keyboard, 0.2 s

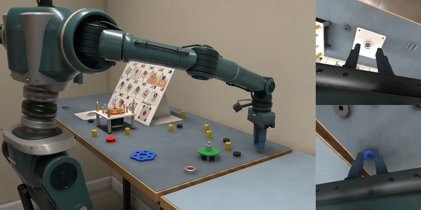R 358 423 1140, 0 100 0, -20 0 98, 25. L -369 272 1560, 0 100 0, -62 0 78, 36. Base. Camera 455, 0 24 97, 100 0 0

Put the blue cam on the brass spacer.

R> a8 r24 e6 x6
